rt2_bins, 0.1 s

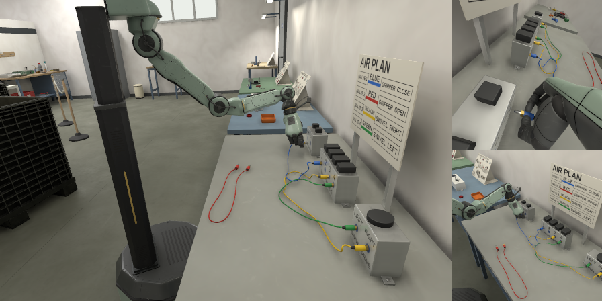R 723 -250 846, 39 5 -92, -56 -78 -27, 0, tips 23 41 129, 25 68 131, 8 54 75, -14 51 67. Base. Camera -55 -1266 1343, 32 87 -38, 93 -36 -5

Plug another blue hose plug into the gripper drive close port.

0 130 128 129 128 128 128 255 128 128 128 128 128 128 128 128 128 128 128 128 128 128 128
